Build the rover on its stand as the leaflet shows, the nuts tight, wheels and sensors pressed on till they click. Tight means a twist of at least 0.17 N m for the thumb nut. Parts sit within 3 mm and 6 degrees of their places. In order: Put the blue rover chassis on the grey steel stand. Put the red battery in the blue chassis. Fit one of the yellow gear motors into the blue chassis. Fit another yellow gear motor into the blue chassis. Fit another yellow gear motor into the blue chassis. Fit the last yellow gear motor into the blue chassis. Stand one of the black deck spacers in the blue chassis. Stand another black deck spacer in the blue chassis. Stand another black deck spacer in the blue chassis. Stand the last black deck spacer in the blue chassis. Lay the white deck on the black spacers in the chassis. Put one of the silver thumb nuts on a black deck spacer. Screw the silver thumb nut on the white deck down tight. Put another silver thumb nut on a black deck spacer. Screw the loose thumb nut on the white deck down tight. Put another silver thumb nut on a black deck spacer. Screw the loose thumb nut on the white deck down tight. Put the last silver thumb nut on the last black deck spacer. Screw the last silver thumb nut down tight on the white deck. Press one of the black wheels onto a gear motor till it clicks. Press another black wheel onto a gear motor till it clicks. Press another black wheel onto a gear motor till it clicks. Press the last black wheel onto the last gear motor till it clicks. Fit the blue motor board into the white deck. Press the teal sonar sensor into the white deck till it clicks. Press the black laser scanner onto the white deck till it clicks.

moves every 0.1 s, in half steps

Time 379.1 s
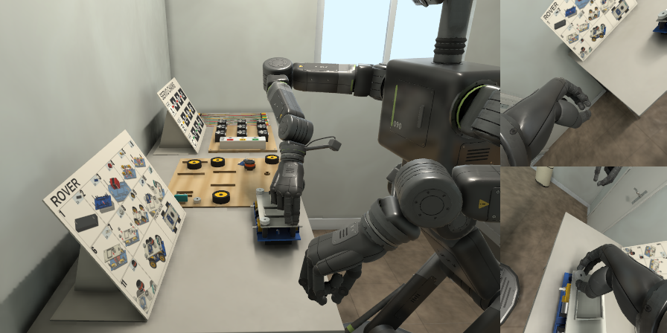C522 R526613453501600501469501405015t514530624i524562625m506560625r489542556l478542551e522541551 L530596364500600500597500477005t515463624i524444625m506443625r490460566l478461560e630540342

R506500501500596503500
R507500500500610503500e492550428
R506500498501622502500
R506498498501628502500e500546382
R506498498501632502500e508544375
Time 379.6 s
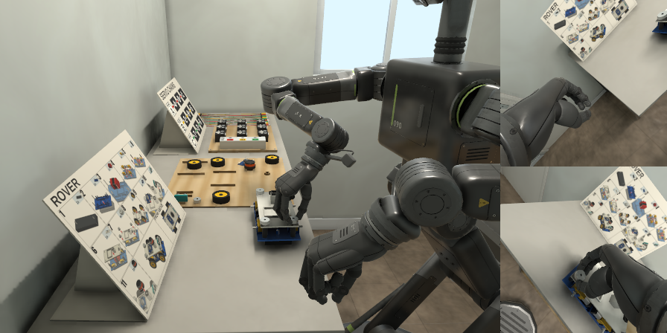C522 R527613453501600500405501470015t514530624i524562625m506560625r489542556l478542551e521554534 L531596364500600500597500477005t515463624i524444625m506443625r490460566l478461560e630539342

R506500498501630502500t506513497r500501500e514508371
R505500496501624502500e514464381
R503498498501600502500e513452409
R503498498501572502500
R502498499501538502500
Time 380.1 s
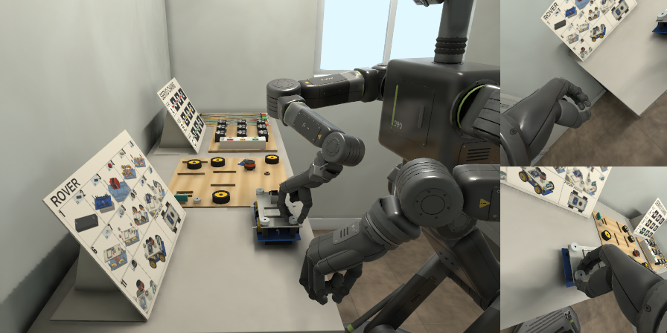C522 R527613453500600500419500558016t514530624i524562625m506561625r490543556l478542551e523550511 L531596364500600500597500477005t515463624i524444625m506443625r490460566l478461560e629539342

hold
hold
hold
Rt503508498i499494499m500496499
Rt501502500i500499500m500499500
R502496499t500499500i500501500m500501500
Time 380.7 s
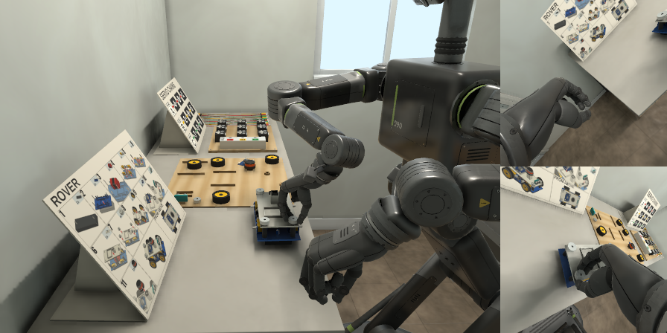C522 R527613453499600500423499564017t514530624i524563626m506561625r490543556l478542551e524551510 L531596364500600500597500477005t515463624i524444625m506443625r490460566l478461560e630539342

R502496499499494498500t500498500m500501500
R502494499500474500500t500498500i500502500m500502500e495478509
R500492500500448500500t500497500m500502500
R501490502500412500500t500495500i500505499m500506499r500499502l500499501
R501490504500386500500m500507499r500500504l501497503e481448577
